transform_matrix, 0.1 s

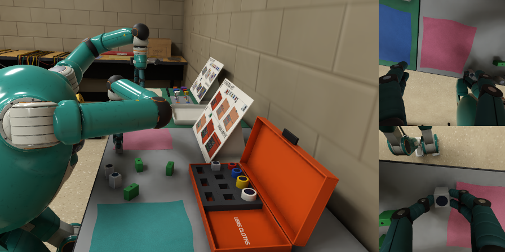R 293 167 49, -1 0 -100, 0 100 0, 25, tips 0 -21 145, 12 21 147, -12 21 146. L 401 328 231, -1 0 -100, 0 -100 0, 126, tips 0 75 145, 12 -74 147, -12 -74 147. Base. Camera 250 -939 518, 27 90 -34, 96 -27 5
right matrix: -1.000 0.002 -0.008 0.293 0.002 1.000 -0.004 0.167 0.008 -0.004 -1.000 0.049; gripper: 0.025; thumb: 0.000 -0.021 0.145; index: 0.012 0.021 0.147; middle: -0.012 0.021 0.146
left matrix: 1.000 0.002 -0.009 0.401 0.002 -1.000 0.001 0.328 -0.009 -0.001 -1.000 0.231; gripper: 0.126; thumb: 0.000 0.075 0.145; index: 0.012 -0.074 0.147; middle: -0.012 -0.074 0.147
base: 0.000 0.000 0.000

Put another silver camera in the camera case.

right matrix: -1.000 0.002 -0.007 0.293 0.002 1.000 -0.004 0.167 0.007 -0.004 -1.000 0.052; gripper: 0.010; thumb: 0.000 -0.013 0.143; index: 0.012 0.014 0.145; middle: -0.012 0.016 0.145
